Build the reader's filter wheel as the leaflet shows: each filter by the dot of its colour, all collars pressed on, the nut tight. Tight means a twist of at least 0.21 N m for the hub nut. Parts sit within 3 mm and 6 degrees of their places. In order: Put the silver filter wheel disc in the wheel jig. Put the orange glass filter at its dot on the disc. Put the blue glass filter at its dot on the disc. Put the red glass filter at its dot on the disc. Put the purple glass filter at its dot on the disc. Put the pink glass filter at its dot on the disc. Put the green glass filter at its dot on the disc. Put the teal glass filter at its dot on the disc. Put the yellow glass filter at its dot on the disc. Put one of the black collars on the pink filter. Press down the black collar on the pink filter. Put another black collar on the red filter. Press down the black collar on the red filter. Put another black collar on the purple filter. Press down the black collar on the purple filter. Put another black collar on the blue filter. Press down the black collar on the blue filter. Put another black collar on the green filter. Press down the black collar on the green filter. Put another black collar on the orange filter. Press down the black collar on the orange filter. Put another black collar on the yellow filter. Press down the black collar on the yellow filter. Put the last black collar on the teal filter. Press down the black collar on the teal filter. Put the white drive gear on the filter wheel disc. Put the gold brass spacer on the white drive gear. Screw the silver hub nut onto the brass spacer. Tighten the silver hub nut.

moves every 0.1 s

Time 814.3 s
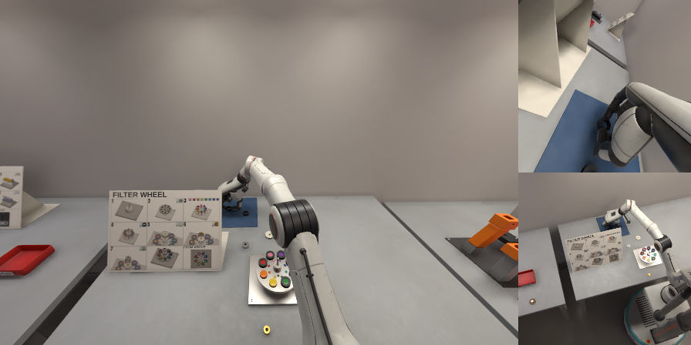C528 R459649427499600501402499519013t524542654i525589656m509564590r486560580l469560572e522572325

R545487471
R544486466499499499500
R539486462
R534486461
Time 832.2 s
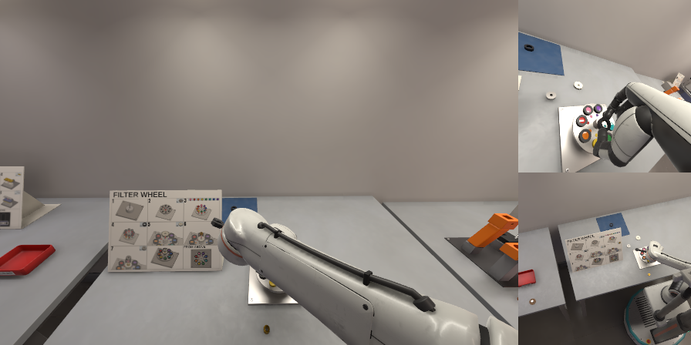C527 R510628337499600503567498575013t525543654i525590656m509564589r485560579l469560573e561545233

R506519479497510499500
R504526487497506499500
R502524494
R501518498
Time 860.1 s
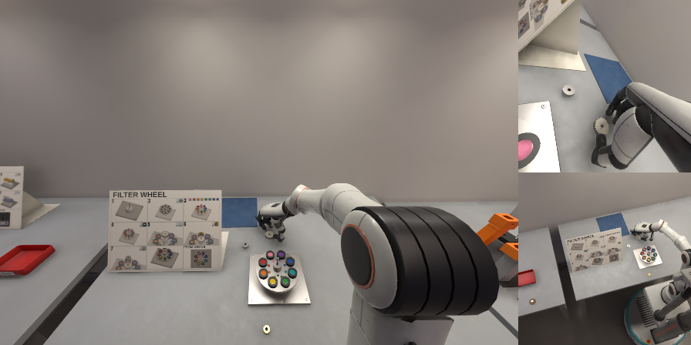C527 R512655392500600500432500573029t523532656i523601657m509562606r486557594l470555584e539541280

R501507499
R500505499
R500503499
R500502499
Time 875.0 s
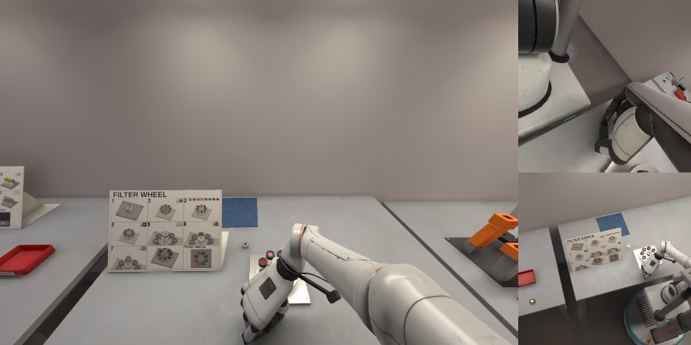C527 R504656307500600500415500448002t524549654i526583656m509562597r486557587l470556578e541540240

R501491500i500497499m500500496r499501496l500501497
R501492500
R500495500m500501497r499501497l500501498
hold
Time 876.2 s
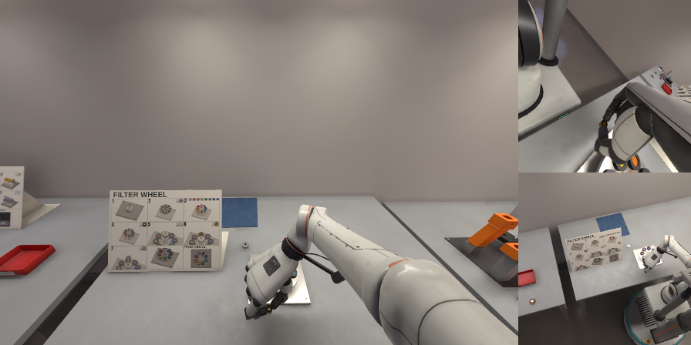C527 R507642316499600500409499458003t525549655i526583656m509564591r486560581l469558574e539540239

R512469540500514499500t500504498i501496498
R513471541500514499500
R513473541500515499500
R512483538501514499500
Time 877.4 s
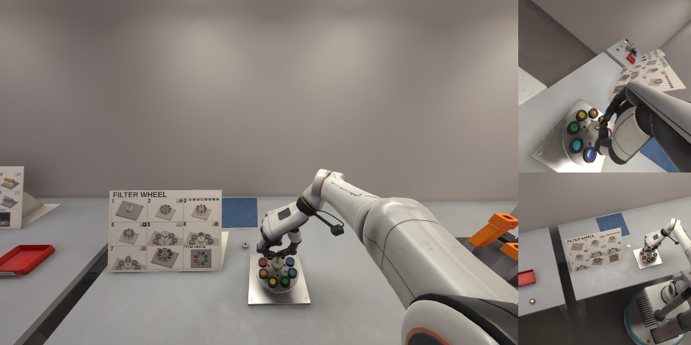C527 R515628345500600500400500493003t525549654i526583656m509564591r486560581l469558574e538538253

hold
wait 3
R500501500
R500503500
R500504500
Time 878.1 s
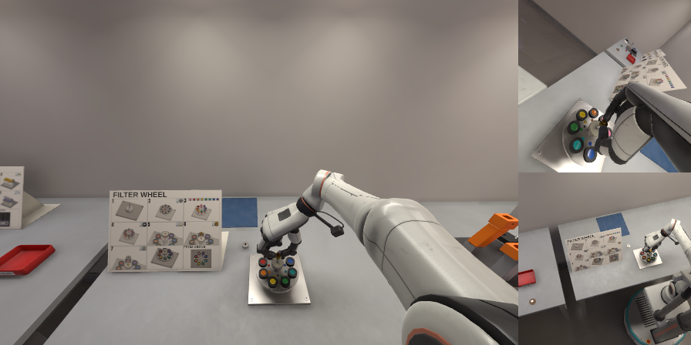C527 R515629345500600500400500493003t525549654i526583656m509564591r486560581l469558574e538538254

R500504500
R500504499
R500503499
R501502500
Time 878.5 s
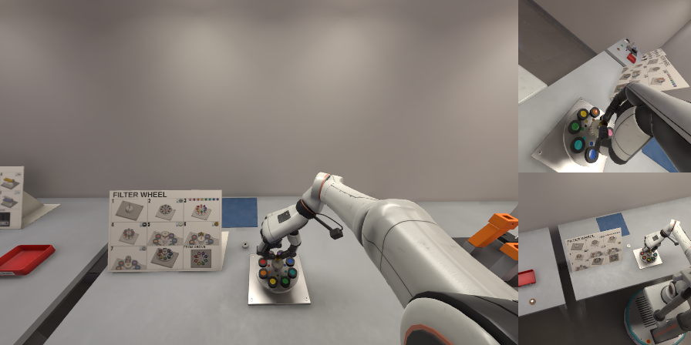C527 R515631345500600500400500493003t525549654i526583656m509564591r486560581l469558574e538538254

hold
hold
R500499499
hold
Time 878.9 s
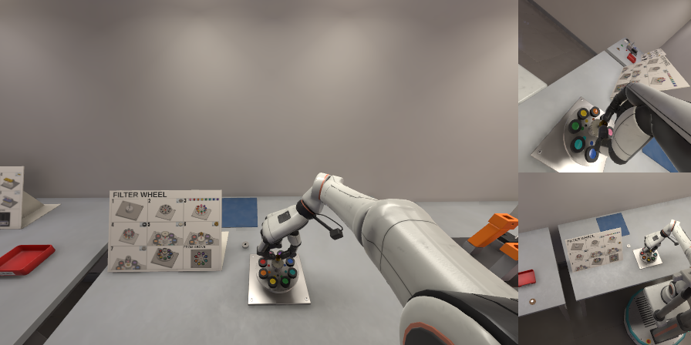C527 R515631345500600500400500493003t525549654i526583656m509564591r486560581l469558574e538538254

hold
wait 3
R500503499
R500507499
R500509499
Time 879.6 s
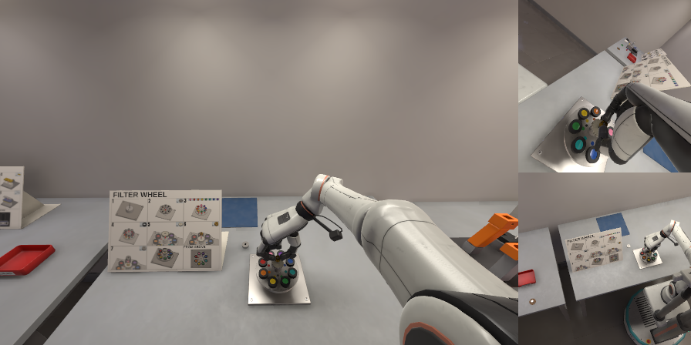C527 R515633345500600500400500493003t525549654i526583656m509564591r486560581l469558574e538538254

R500509500
R500506500
R500503499t500502499i500497499
R501501499t500501500i500499500
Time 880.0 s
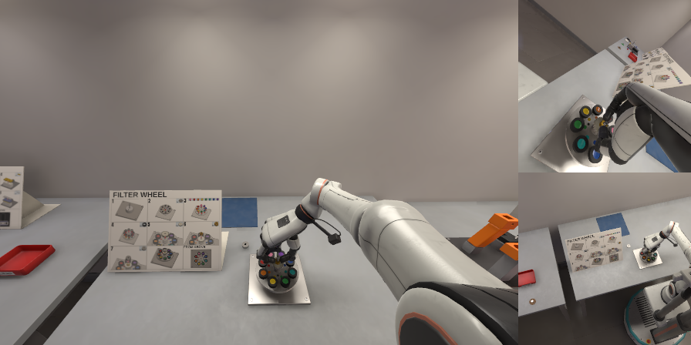C527 R515636345500600500400500493003t524549655i526582656m509564591r486560581l469558574e538538255

Rt500499500i500501500
Rt500499500i500502500
Rt500498500i500502500
R500500500t500497500i500503500
Rt500496500i499504500
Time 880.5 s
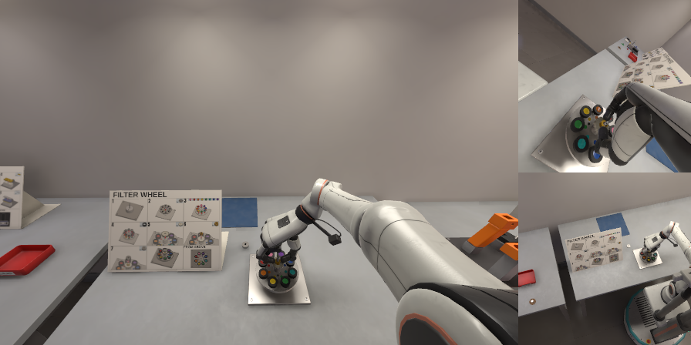C527 R515636345500600500400500493006t524547655i526584656m509564591r486560581l469558574e538538255

Rt500498500
Ri499503500
Ri500502500
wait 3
Ri500500501
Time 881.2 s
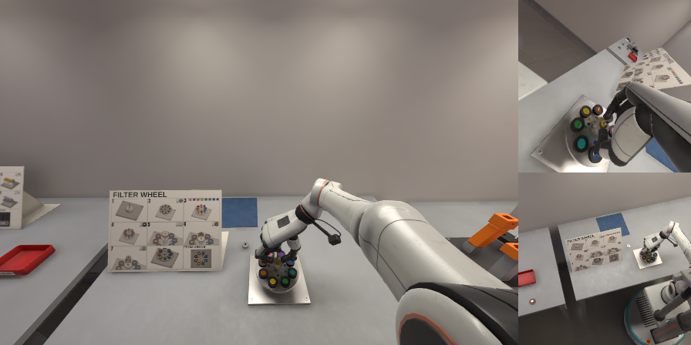C527 R515636345500600500400500493010t524544655i525589656m509564591r486560581l469558574e538538255

R500499499i500499501
hold
hold
R499495502500502500500
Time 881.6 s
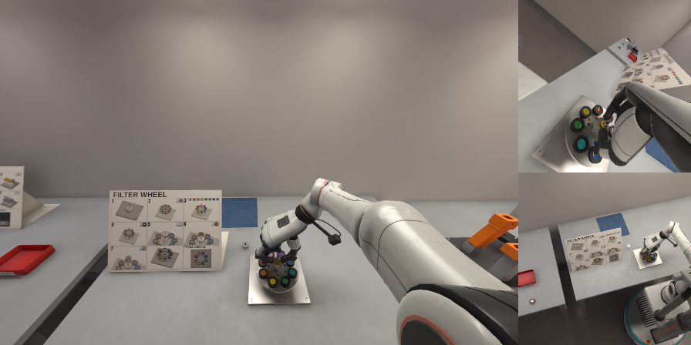C527 R515636345500600500400500493010t524544655i525588656m509564591r486560581l469558574e538538255

R497489504500504500500
R494485506500507500500m500499505r500499502l500499502
R492484509500510500500i500501500m500499508r500500505l499500504
R490484511500513500500m500498510r500499506l500499504
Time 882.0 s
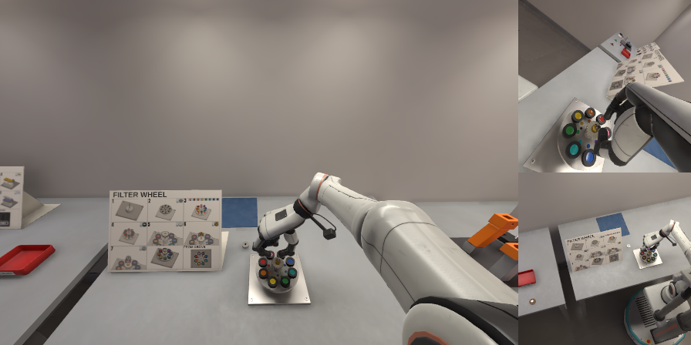C527 R512630348500600500400500504010t524544655i525588657m509562596r486559584l469558576e538538253

R489487511501514500500m500500508r500499504
R489492511501513500500m500500503r500500503l501500502
R491497510501511501500m500500503r500500503l501500502
R494499507501508501500m500500503r500500503l500500502
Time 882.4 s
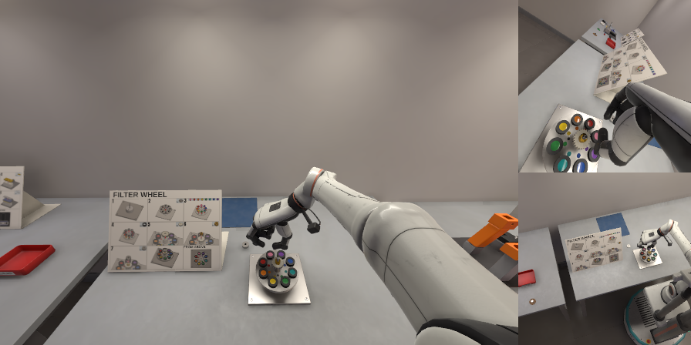C527 R508627353500600499403500523010t524544655i525589657m509562603r486559589l469557580e538538250

R496499504501505500500r500500503l500500502
R499499501501503500500r500500502l500500502
R500500500r500499502l501500502
hold
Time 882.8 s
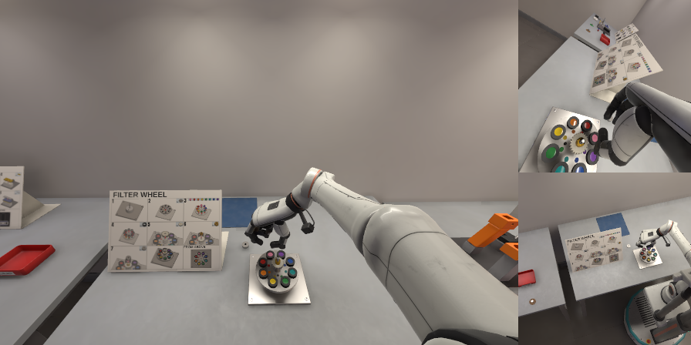C527 R506627354500600499404500528010t524544655i525589657m509562605r486559592l469557582e538538249

Rr500499501l501499501
Rr500499501l500499501
Rt500496505i499505506m500500506
Rt500480517i499524519m499502527l500499501
Rt501463522i502544521m497531558l501499501
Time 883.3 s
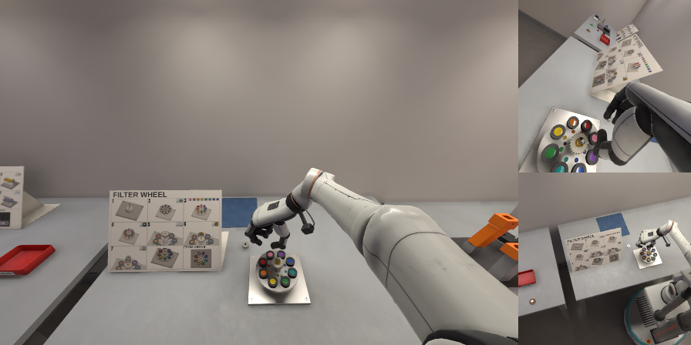C527 R506627354500600500404500528019t524539661i524597666m509561614r486557593l469556584e538538249

Rt501455516i505550512m498571564
Rt499462504i508533501m501575542
Rt497477498i507514498m503554514
Rt497489498i505503499m502526500
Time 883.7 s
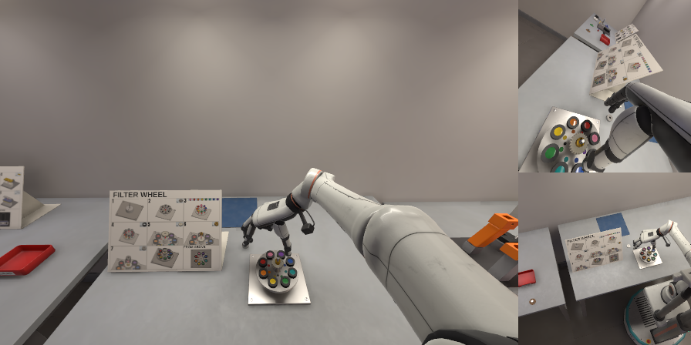C527 R506627354500600500404500528130t523490676i531644678m508638679r486557594l470555584e538538249

Rt498495499
hold
R500499500t500510501i500496500m500493500
R499499501500501500500t500516501i500491500m500488500
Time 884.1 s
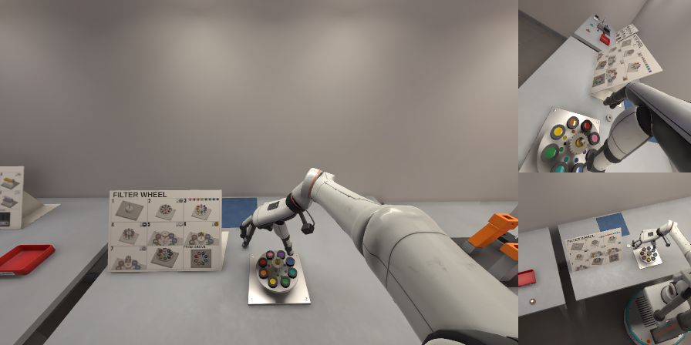C527 R506627354500600500404500528136t522487676i533643679m509647678r486557594l470555584e538538249

R498500503500503500500t500515501i500492499m500488500
R496500506501504500500t500512500m500488500
R495499508501506500500t500512500i501494499m500488500
R495499510500507500500t500513500i500489500m500488500
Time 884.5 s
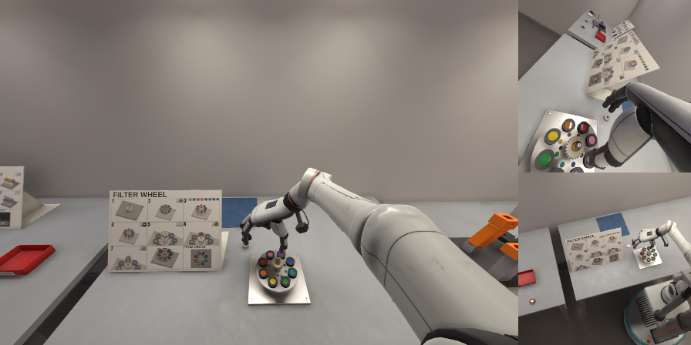C527 R504627357500600500406500534105t522506677i533634678m509630678r486557594l470555584e539538250

R496499512500508500500t500512500i500488500m500488500
R496499513501508500500t500511500i500489500m500488500
R496500513501508501500t500509500i500488500m500488500
R497502513501508501500t500509500i500488500m500488500
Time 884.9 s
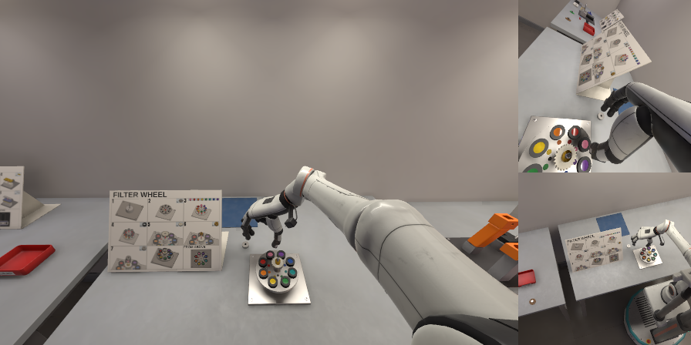C527 R502627363500600499411500545075t522520677i534618678m509615678r486557594l470555584e539538252

R497503513501507500500t500508500i500488500m500488500
R497505513501507500500t500508500i500488500m500488500
R496508513501508500500t500509500i500488500m500488500
R496510512501508500500t500509500i500488500m500495500
